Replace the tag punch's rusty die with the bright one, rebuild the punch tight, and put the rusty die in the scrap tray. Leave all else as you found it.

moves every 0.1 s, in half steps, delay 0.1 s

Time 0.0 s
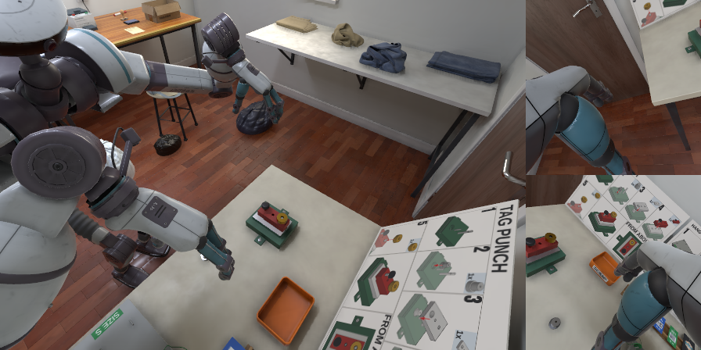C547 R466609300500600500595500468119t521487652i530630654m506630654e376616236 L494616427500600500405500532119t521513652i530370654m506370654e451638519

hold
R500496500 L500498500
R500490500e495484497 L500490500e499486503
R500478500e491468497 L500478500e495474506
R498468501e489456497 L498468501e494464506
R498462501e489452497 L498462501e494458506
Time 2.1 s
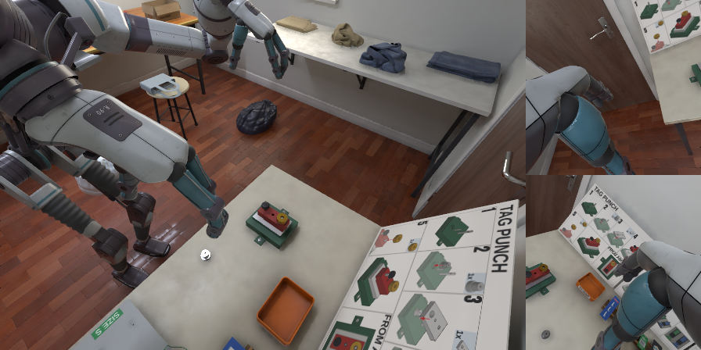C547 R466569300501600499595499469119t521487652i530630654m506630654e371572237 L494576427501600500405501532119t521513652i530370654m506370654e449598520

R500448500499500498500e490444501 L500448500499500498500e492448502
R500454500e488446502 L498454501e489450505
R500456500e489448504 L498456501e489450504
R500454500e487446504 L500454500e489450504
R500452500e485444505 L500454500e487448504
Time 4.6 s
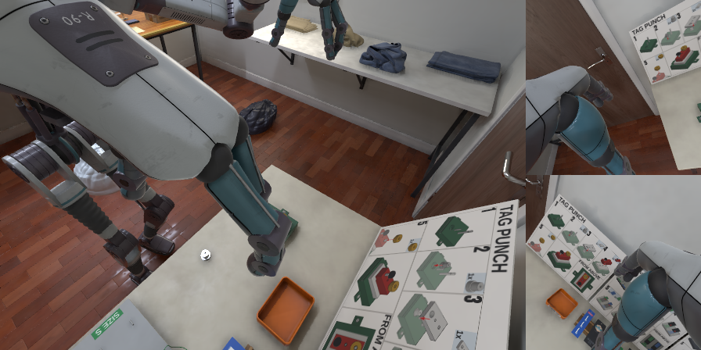C547 R483546279499600500591501459119t521486652i530630654m506630654e370538232 L524553402499600500409499541119t521514652i530370654m506370654e475567505

hold
hold
hold
hold
hold
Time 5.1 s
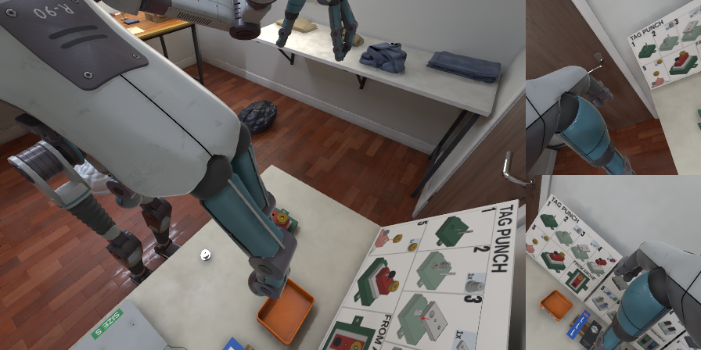C547 R482544277500600500590500457119t521486652i530630654m506630654e372538229 L525551400500600500410500543119t521514652i530370654m506370654e483566500

hold
hold
hold
hold
hold
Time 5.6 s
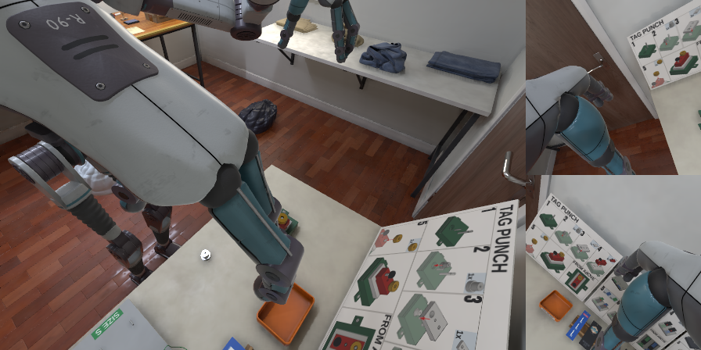C547 R483545276500600500590500457119t521486652i530630654m506630654e372538229 L526552399500600500410500543119t521514652i530370654m506370654e483567500

hold
hold
Ri501500500m501500500
Ri503500500m502500500
Ri503500500m503500500
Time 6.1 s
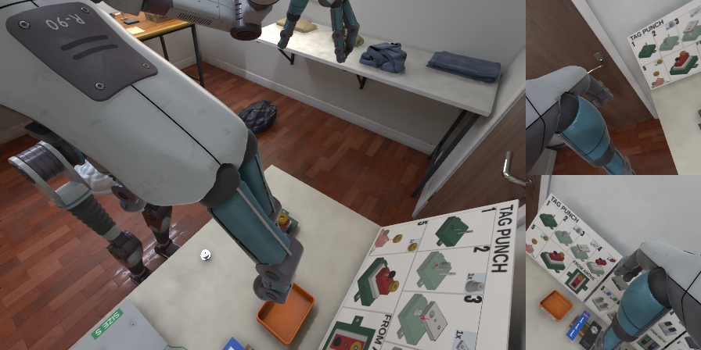C547 R483545276500600500590500457119t521486652i531629654m506630654e372538229 L526552399500600500410500543119t521514652i530370654m506370654e483567500

hold
hold
hold
hold
hold
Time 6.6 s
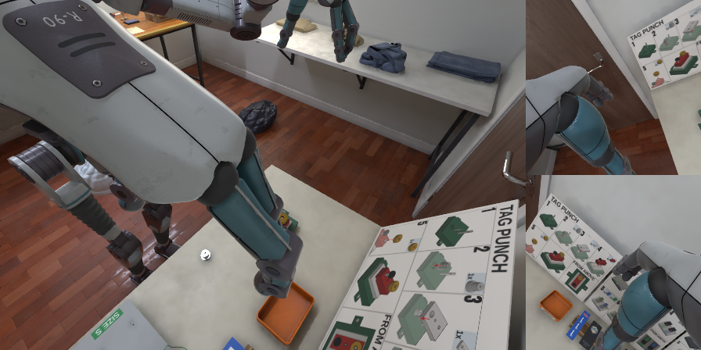C547 R483545276500600500590500457119t521486652i533629654m509630654e372538229 L526552399500600500410500543119t521514652i530370654m506370654e483567500

hold
R500502504503500501500
R501508513507500501500
R504514518512500501500
R504518524516500502500e498508501
R503520531521500502500e497508499
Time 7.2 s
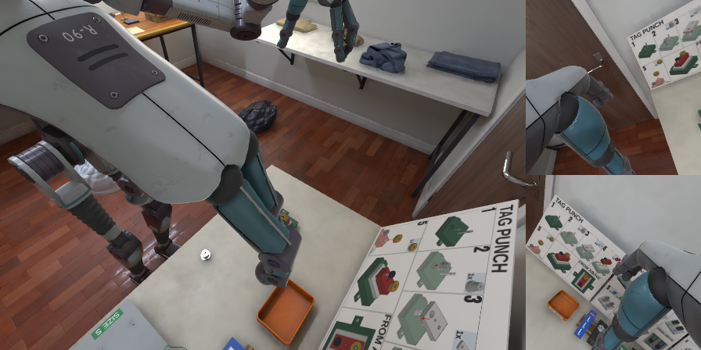C547 R484546280499600506590503457119t521486652i533629654m509630654e372539230 L526552399500600500410500543119t521514652i530370654m506370654e483567500

R502522539525500502500e498510501
R501528546530502504500e498518501
R502524552533502505500e499516503
R501526556538502507500e499520503
R500524564543504507500e497524503
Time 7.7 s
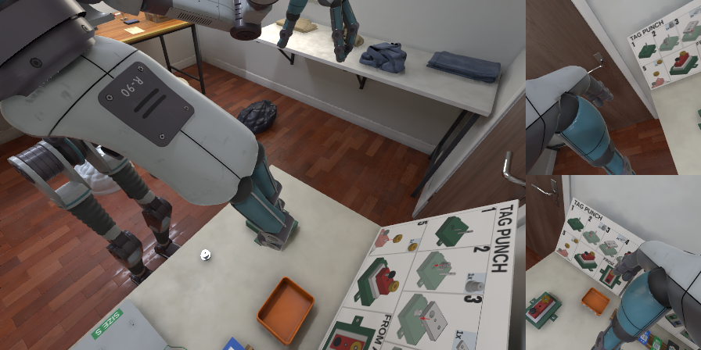C547 R484553292496595530590517459119t521486652i533629654m509630654e372542230 L526552399500600500410500543119t521514652i530370654m506370654e483567500

R497522567548508509500e497526503
R497518571551508512500e497526503
R496514574556510516500e498530505
R496506574559512519500e496532506
R495500572563516522500e494532505
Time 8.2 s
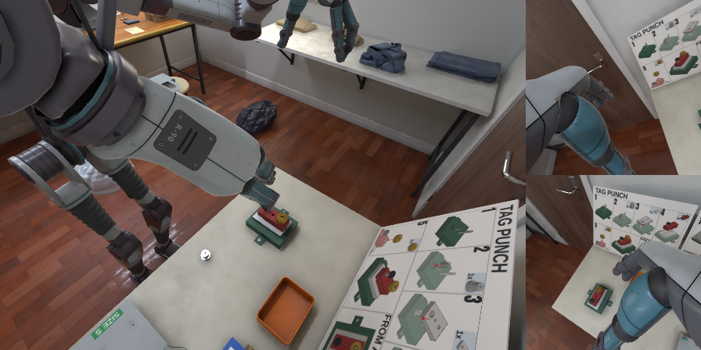C547 R483556312490572569583543466119t521486652i533629654m509630654e372549231 L526552399500600500410500543119t521514652i530370654m506370654e483567500

R496494570567518527500e492536506
R499484566569520530500e493538508
R504476557571520536500e493538510
R507472550574522541500e491540509
R514470535575524545500e489542509
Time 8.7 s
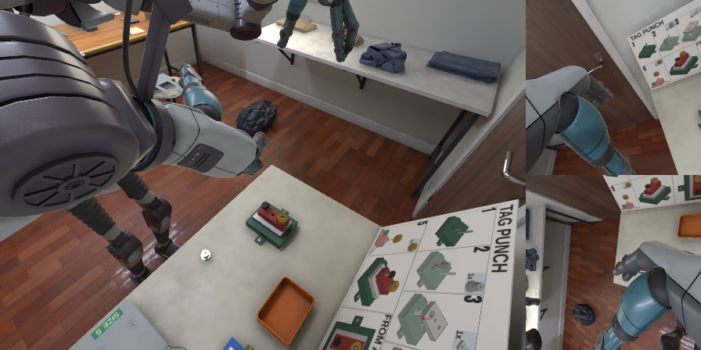C547 R484551331493517598563577491119t521486652i533629654m509630654e371557233 L526552399500600500410500543119t521514652i530370654m506370654e483566500

R520468524578526550500e487542510
R527468512579524554500e486542513
R536472506579524559500e491542513
R546476505579522563500e499538513
R555490510581520567500e507536516
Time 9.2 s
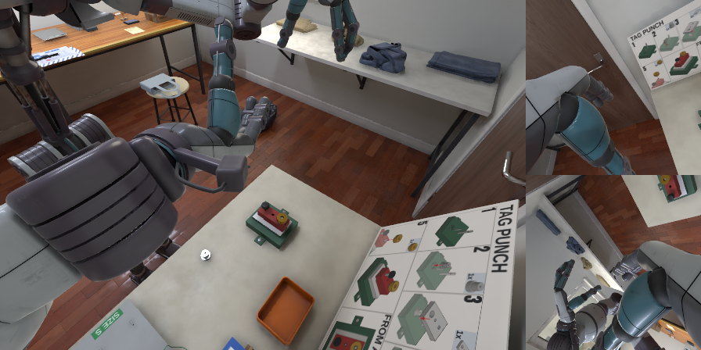C547 R492540335523454586524588541119t521486652i533629654m509630654e368567236 L526552399500600500410500543119t521514652i530370654m506370654e483566500

R563500509580520569500e512532517
R568518504577520573500e513530518
R568542500575518578500e513532518
R566562496575516583500e513530518
R563588498572516586500e513532518
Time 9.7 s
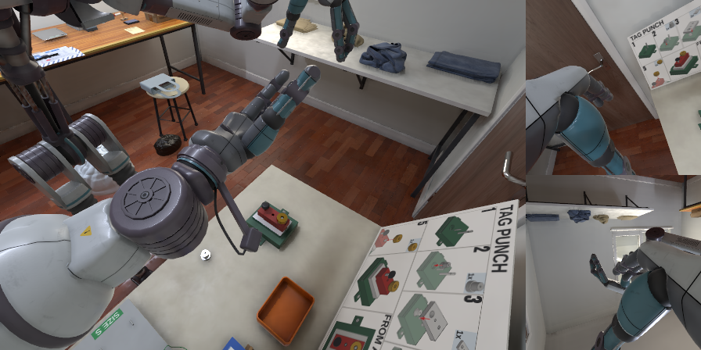C547 R511543334572441537490544589119t521486652i533629654m509630654e372575240 L526552399500600500410500543119t521514652i530370654m506370654e483566500

R556606503571516589500e511532519
R544626511567516590500e511530519
R529640520565514591500
R516648526562516593500
R513628523555518587500
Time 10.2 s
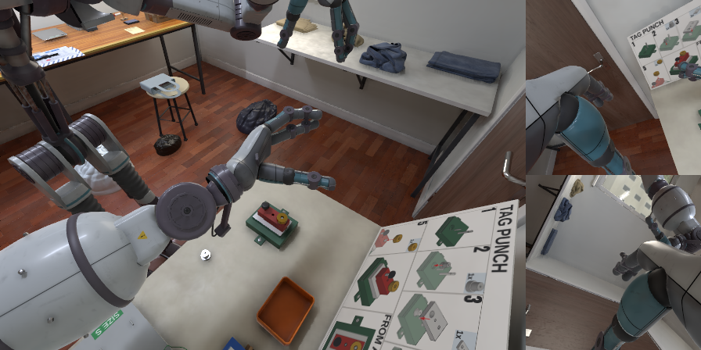C547 R524577335600502504497474597119t521486652i533629654m509630654e375584245 L526552399500600500410500543119t521514652i530370654m506370654e483567500

R518588510543522575500
R521552497533526564500
R518534492527528556500e537488510
R512530492526528552500e536486508
R506524495524528548500e535488509
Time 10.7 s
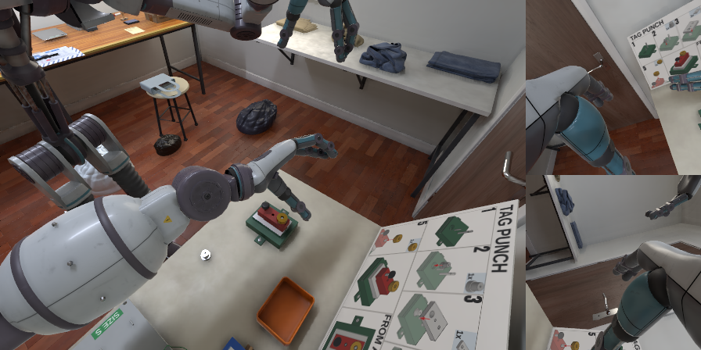C547 R528598335581559494540452578119t521486652i533629654m509630654e382586249 L526552399500600500410500543119t521514652i530370654m506370654e483567500

R500524496523528547500e534492511
R497522497522528543500e533492509
R491518500519528542500e531490510
R487518499517528538500e528490509
R485510500516526535500e528488509
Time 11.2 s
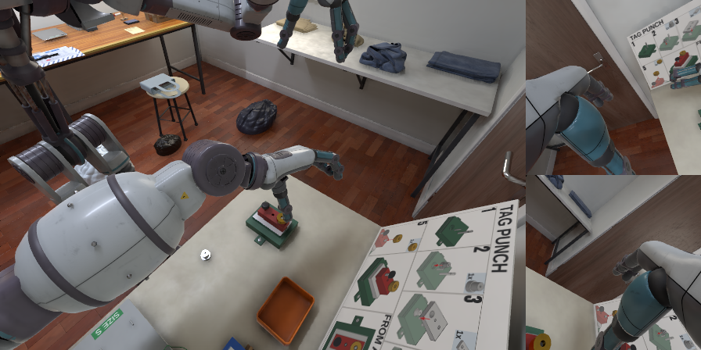C547 R525606334549587493575462554119t521486652i533629654m509630654e391583252 L526552399500600500410500543119t521514652i530370654m506370654e483567500

R483512501513526534500e526492510
R481508502512524532500e526492510
R481506502511522528500e524490509
R480506500507522525500e521492508
R482502499506520524500e521490508
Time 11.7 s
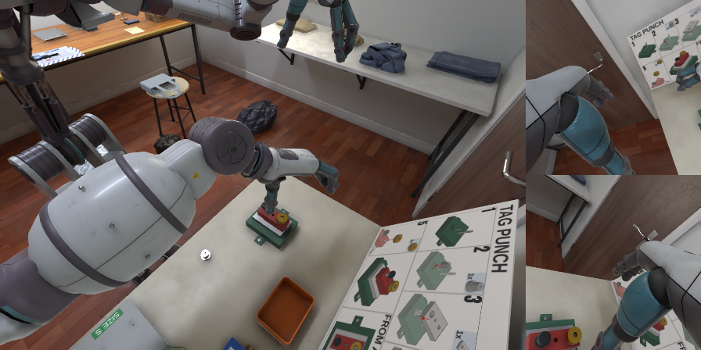C547 R519609335522597497593480532119t521486652i533629654m509630654e397581254 L526552399500600500410500543119t521514652i530370654m506370654e483567500

R483502501505518522500e519492507
R484502503504516518500e516494506
R486500502502514514500
R487500501501512513500
R489500500502510510500
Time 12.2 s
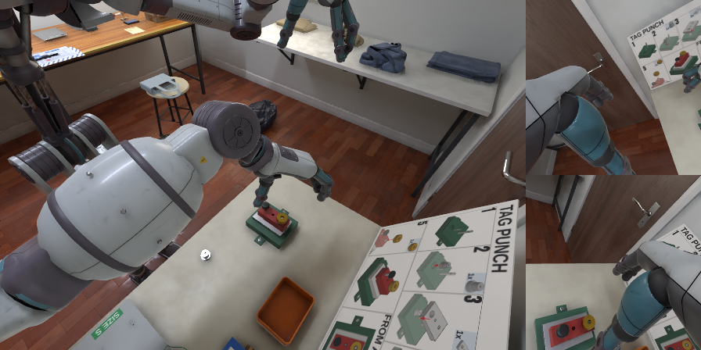C547 R514609335506600499599495516119t521486652i533629654m509630654e401580256 L526552399500600500410500543119t521514652i530370654m506370654e483567500

R492498501501506508500
R494498501501504506500
hold
hold
R500506500i501499501 L500504500
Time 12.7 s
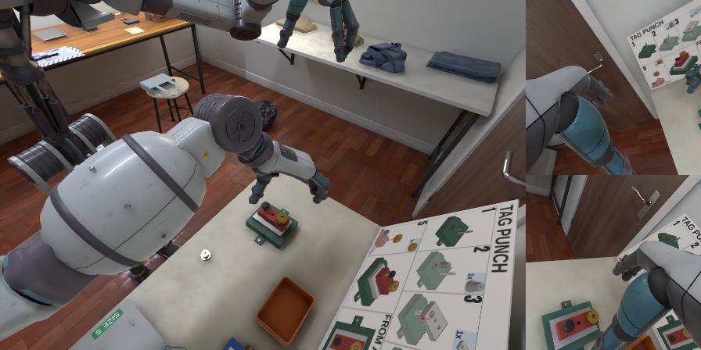C547 R513609335500600500599500512119t521486652i533629654m509630654e402579256 L526552399500600500410500543119t521514652i530370654m506370654e483567500

R500524500t500503501i501493501m500496500 L499520494500504500500t500497501i500503501m500504500e491492519
R500546500t500507501i500490501m500493500 L500544489500508500500t500493501i500507501m500507500e484488533
R498550501501502502500t500510501i500490500m500490500 L498574481500514500500t500490501i500510501m500510500e475508533
R500544500t500510500m500490500 L497600475500518500500t500494500i500504500m500505500e469532525
R502524499t500510500i500495499m500490500 L499612468498522501500t500495500i500503500m500505500
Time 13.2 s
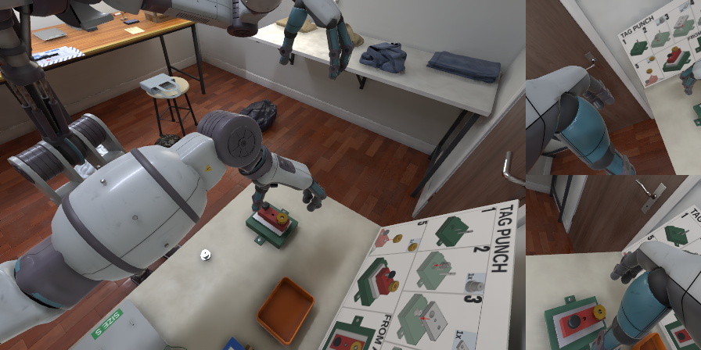C547 R512618335499600500599501511103t522495653i534617655m509621654e401583257 L526563396500600501413500549105t522505653i530380655m506379654e481566504

Rt500510500i500493499m500490500 L500618467498522501500m500502500
Rt500510500i500490500m500489500 L500620465497522499500t500485502i500510501m500506500
Rt500511500i500490500m500489500 L498622466499522498500t500499500i500501500m500502500e463562497
Rt500511500i500490500m500489500 L496624467499522498500t500497500i500501500m500502500e465564491
Rt500511500i500490500m500489500 L496622467498522501500t500506499i500498499m500499500e469554494
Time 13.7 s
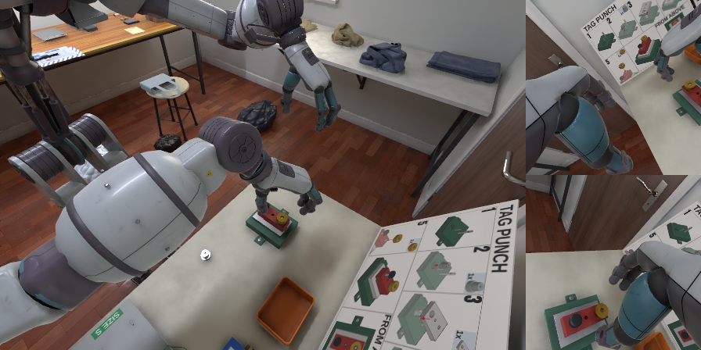C547 R513620335499600500599501511071t522512653i534603655m509604654e400584258 L525594387500600500425500566092t522496654i530385655m506384654e473579506

Rt500510500i500489500m500489500 L497614473498520501500i500499499
R500498500t500509500i500489500m500490500 L497596479499514498500
Rt500509500i500494500m500495500 L500572489499508498500
Rt500508500i500495500m500495500 L499550494
Rt500503500i500496500m500496500 L499524498
